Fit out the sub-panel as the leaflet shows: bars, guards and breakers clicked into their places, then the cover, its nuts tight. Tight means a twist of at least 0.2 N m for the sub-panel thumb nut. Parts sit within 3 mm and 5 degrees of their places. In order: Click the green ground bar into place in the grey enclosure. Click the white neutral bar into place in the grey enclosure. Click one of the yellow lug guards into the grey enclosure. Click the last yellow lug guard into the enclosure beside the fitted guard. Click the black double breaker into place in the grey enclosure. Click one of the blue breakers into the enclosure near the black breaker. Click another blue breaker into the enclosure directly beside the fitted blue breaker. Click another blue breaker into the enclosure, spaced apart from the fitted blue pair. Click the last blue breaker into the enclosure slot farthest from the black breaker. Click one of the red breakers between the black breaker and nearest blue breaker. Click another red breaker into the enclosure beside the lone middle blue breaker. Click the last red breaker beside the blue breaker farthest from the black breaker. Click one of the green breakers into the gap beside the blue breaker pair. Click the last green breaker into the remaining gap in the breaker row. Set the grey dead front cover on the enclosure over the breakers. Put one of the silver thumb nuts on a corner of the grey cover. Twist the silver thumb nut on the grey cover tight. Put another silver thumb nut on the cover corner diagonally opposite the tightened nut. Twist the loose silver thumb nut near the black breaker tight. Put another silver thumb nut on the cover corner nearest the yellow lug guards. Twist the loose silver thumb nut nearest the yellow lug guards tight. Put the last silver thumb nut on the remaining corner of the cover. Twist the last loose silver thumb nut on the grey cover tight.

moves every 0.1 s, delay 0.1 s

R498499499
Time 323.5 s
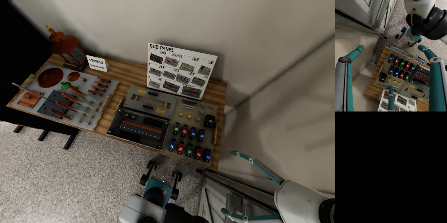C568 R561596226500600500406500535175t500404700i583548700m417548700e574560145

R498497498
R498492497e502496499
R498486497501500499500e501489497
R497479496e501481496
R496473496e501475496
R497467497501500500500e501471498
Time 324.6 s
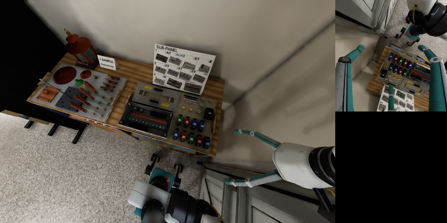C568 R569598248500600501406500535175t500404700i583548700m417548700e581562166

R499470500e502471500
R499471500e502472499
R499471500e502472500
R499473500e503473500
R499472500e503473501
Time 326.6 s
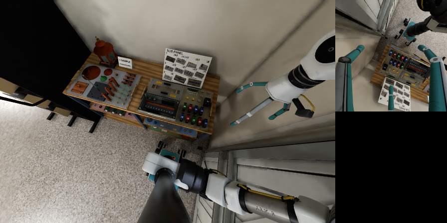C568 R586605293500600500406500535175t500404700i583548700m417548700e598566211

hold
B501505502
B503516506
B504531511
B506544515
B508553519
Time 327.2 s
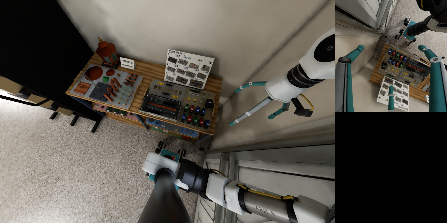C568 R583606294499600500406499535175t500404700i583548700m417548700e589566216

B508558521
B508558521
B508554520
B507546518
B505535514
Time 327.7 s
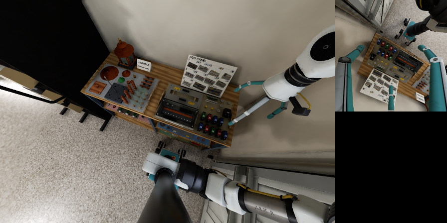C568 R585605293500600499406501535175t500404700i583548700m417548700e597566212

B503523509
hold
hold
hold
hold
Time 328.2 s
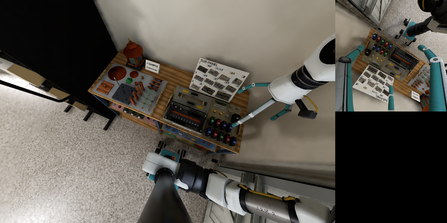C568 R588605292500600500406500535175t500404700i583548700m417548700e602567209

hold
hold
hold
hold
hold
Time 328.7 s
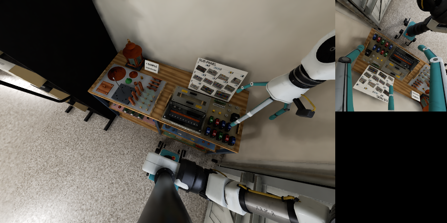C568 R585605293500600500406500535175t500404700i583548700m417548700e598566211

hold
hold
hold
hold
hold
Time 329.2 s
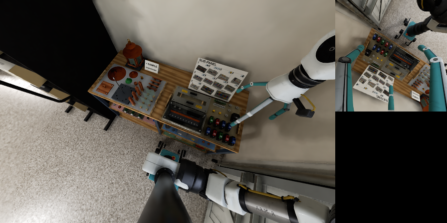C568 R586605293500600500406500535175t500404700i583548700m417548700e598566211

Rt500506500i494497500m506497500
Rt500522505i479488506m521488506
Rt500529507i475485507m525485507
Rt500529505i475485505m525485505
Rt500528502i477487502m523487502
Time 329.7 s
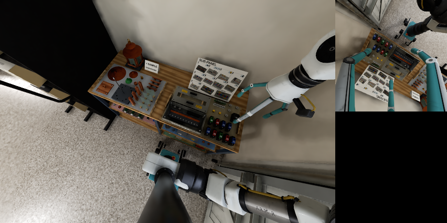C568 R586605293500600500406500535120t500434706i558533706m442533706e598566211

Rt500521500i483490500m517490500
Rt500518499i486492499m514492499
Rt500513498i490494498m510494498
Rt500511497i491495497m509495497
Rt500509496i492496497m508496497
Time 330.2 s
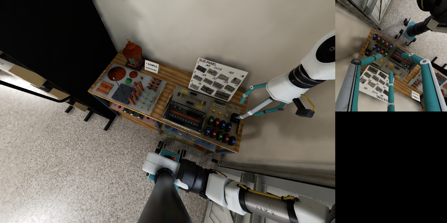C568 R586605293500600500406500535064t500464704i534520704m466520704e598566211

Rt500509496i493496496m507496496
Ri493496496m507496496
Rt500504498
Ri498499499m502499499
hold
hold
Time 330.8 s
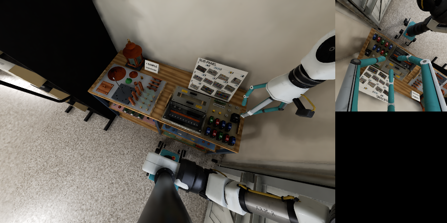C568 R586605293500600500406500535043t500474699i525515699m475515699e598566211

R497498499
R496498499
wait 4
R499499498
R502499497
R509500493501501500500
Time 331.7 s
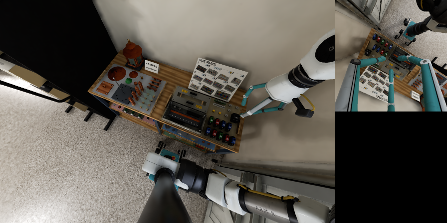C568 R585605293500600500406500535043t500474699i525515699m475515699e598566211

R519502487502502500500
R529505480502503500500
R539510473502504500500e519518469
R548515467503504500500e522523462
R554522462503504501500e526530457
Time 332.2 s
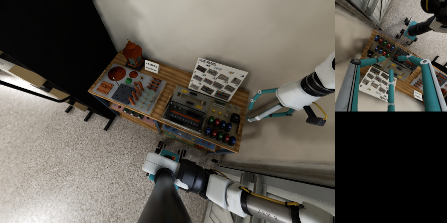C568 R596607287499600502408499538043t500474699i525515699m475515699e604571201

R557530457503503501500e530538454
R559540455502502502500e533546454
R557550456502500503500e535555455
R552560460502497504500e536562459
R546569466501494504500e537569465
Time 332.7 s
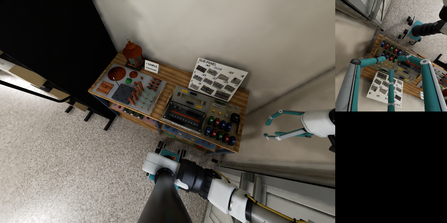C568 R619622271496600507409494541043t500474699i525515699m475515699e616590183

R537577475500491504500e537575474
R526582485500488504500
R515585497500484503500e536581495
R504584509500481502500e534580505
R494580520501477501500e532577518
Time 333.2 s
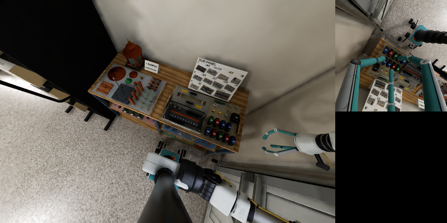C568 R632654263489599507405487527043t500474699i525515699m475515699e630620177

R484574530501475500500e529572528
R476566537501473498500e526565538
R470557542502472496500e521557544
R466548545503472494500
R463539545504472493500e513536546
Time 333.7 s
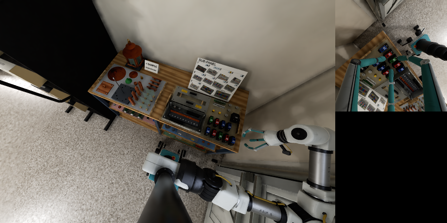C568 R625682275488599505401488492043t500474699i525515699m475515699e640648193

R463531542504474493500e508524545
R464523539504475492500e506513541
R465518535504477492500e504510539
R470513530503481493500e503507533
R476508523503485494500e501504527
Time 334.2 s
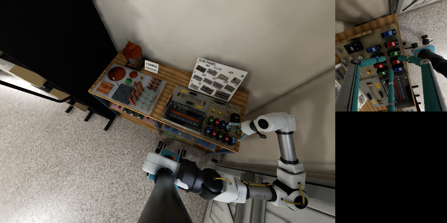C568 R612694291496600506409499458043t500474699i525515699m475515699e643656212

R482505517503489495500e500502519
R488502510502493497500e500501509
R493500505
hold
hold
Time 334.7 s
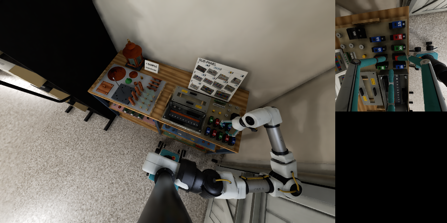C568 R607696297500600508415505447043t500474699i525515699m475515699e644657217

R498499500
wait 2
R501499510500499500500
R504499522500497500500
R508499538499494500500e499499530
R512499551498491500500e498492540
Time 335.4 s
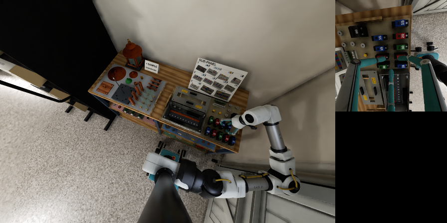C568 R608696303499600508417504445043t500474699i525515699m475515699e643658223

R515498561498487500500e496486547
R517498567498485500500e493485552
R517498570498483500500e489482556
R518498571497483500500e485483559
R518498571497483499500
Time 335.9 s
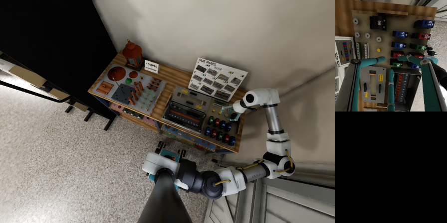C568 R615696328497600503429500429043t500474699i525515699m475515699e640652245

R518500571498483499500
R517504571498482499500
R517509569498482499500
R515520566498482499500
R514531560498483499500
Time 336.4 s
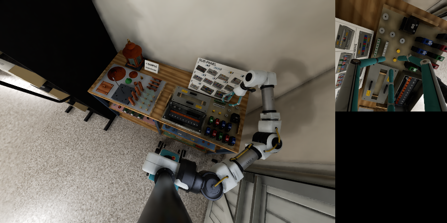C568 R622699356496600498449496414043t500474699i525515699m475515699e627648271

R510546546498485498500
R507555531499489498500
R503558517500493498500
R502553507
R500543502
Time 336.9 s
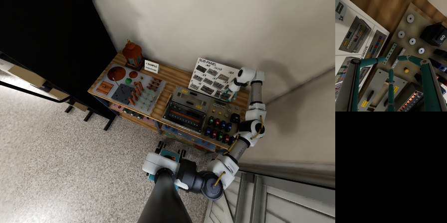C569 R626719368498600495462494408043t500474699i525515699m475515699e617653283

R499533500
R498520499
hold
hold
hold
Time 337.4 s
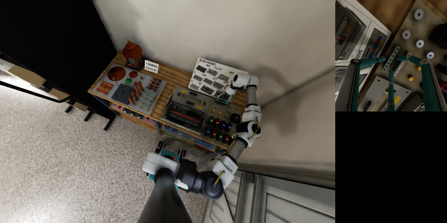C568 R626728369498600495462495408043t500474699i525515699m475515699e617657283

hold
R499504499
R500508499500500501500
R500512499
R499514499
R499512499
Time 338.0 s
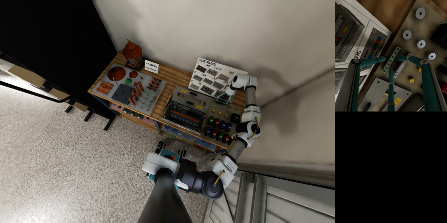C568 R626731369497600495462495408043t500474699i525515699m475515699e617659283

R499509499
R499506500
R499504501
hold
hold
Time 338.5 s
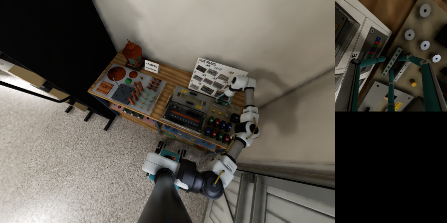C568 R626735369497600495462495408043t500474699i525515699m475515699e616661283

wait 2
R499498499
Rt500513500i496498500m504498500
Rt500512501
Rt500513501i497498500m503498500
Rt500510500
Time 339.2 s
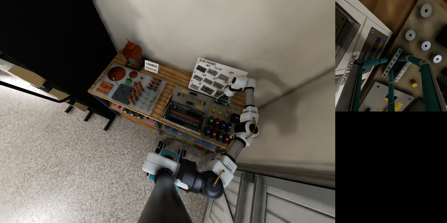C568 R627735369497600495462495408031t500485700i522513699m478513699e616661283

hold
Rt500508498
Rt500510497i499497500m501498500
Rt500512496i499496500m501496500
Rt500513495i498494499m501494499
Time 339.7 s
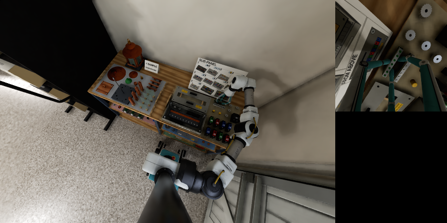C568 R627735369497600495462495408027t500492700i522514700m479514700e616660283

Rt500513495i497491499m502491499
Rt500513494i497489498m502489498
hold
hold
hold
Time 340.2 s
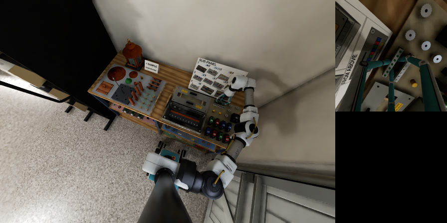C568 R627735369497600495462495408026t500493699i521514700m478513700e616660283

hold
hold
R499498499
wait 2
R499490499
R499481499
R499468499
R497457498
R491446496
